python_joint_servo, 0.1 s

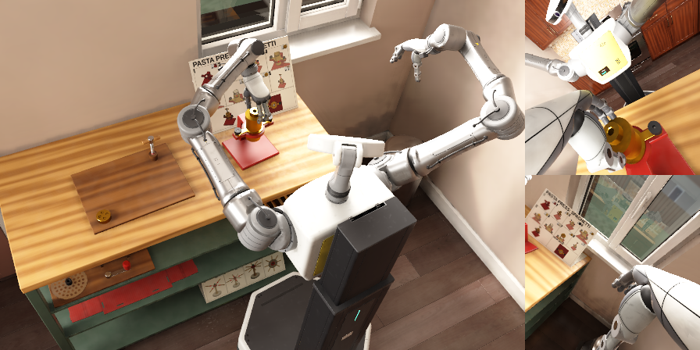R joints 42 147 -51 102 -31 55 155, 384 -544 348, 0 0 -100, 100 0 0, 104, tips 9 -10 133, 25 112 135, 7 113 135, -11 113 131. L joints 100 27 -61 73 137 -110 -92, 556 -30 209, 0 -1 -100, 99 13 0, 59, tips 12 -13 134, 26 -89 135, 6 -88 135, -11 -47 60. Torso joints 580. Base. Camera -575 711 1554, 51 -36 -78, -51 -86 6
right.servo_j([0.728, 2.566, -0.881, 1.772, -0.542, 0.960, 2.700])
right.gripper.move(0.104)
right.move_thumb(0.009, -0.010, 0.133)
right.move_index(0.025, 0.112, 0.135)
right.move_middle(0.007, 0.113, 0.135)
right.move_ring(-0.011, 0.113, 0.131)
left.servo_j([1.739, 0.480, -1.072, 1.274, 2.389, -1.926, -1.604])
left.gripper.move(0.059)
left.move_thumb(0.012, -0.013, 0.134)
left.move_index(0.026, -0.089, 0.135)
left.move_middle(0.006, -0.088, 0.135)
left.move_ring(-0.011, -0.047, 0.060)
torso.move(0.580)
base.move(0.000, 0.000, 0.000)

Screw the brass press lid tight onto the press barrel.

right.servo_j([0.727, 2.566, -0.881, 1.771, -0.542, 0.960, 2.700])
left.servo_j([1.740, 0.478, -1.075, 1.268, 2.390, -1.932, -1.600])
left.gripper.move(0.046)
left.move_thumb(0.012, -0.016, 0.134)
left.move_index(0.026, -0.087, 0.135)
left.move_middle(0.006, -0.086, 0.135)
